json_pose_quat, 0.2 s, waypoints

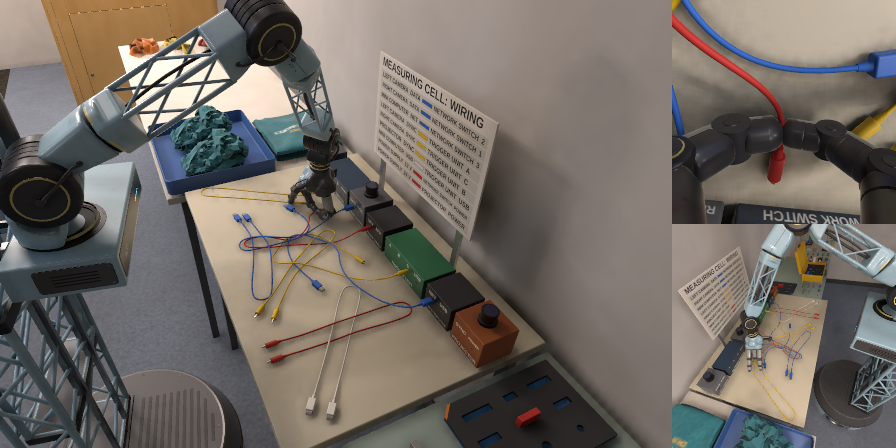R 640 343 9, -5 10 -99, -44 89 11, 0, tips 0 -12 158, 30 97 175, 0 6 160, -30 112 167. Base. Camera 413 -843 909, 19 76 -62, 97 -23 1
{"arm": {"position": [0.640, 0.343, 0.009], "rotation": [0.012, 0.225, -0.973, -0.054], "gripper": 0.000, "thumb": [0.000, -0.012, 0.158], "index": [0.030, 0.097, 0.175], "middle": [0.000, 0.006, 0.160], "ring": [-0.030, 0.112, 0.167]}, "base": [0.000, 0.000, 0.000]}

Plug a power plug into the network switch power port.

{"arm": {"position": [0.640, 0.342, 0.009], "rotation": [0.012, 0.225, -0.973, -0.053], "thumb": [0.000, -0.006, 0.154], "index": [0.030, 0.095, 0.176], "middle": [0.000, -0.005, 0.153], "ring": [-0.030, 0.106, 0.172]}}
